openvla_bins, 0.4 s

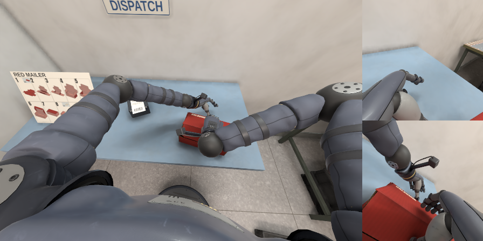R 120 43 573, 8 36 93, 32 -89 32, 66, tips 15 6 124, 21 87 125, 4 87 125, -12 88 122, -28 90 109. L 196 -55 739, 65 64 41, -42 75 -52, 96, tips 15 12 123, 24 -101 126, 6 -106 126, -10 -41 66, -21 -39 59. Base. Camera 1435, 0 -57 -82

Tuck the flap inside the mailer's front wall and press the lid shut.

128 127 130 121 126 130 132 129 128 129 128 128 128 128 128 128 128 128 128 128 128 128 128 128 128 128 128 128 255 128 128 128 128 128 128 128 128 128 128 128 128 128 128 128 128 128 128
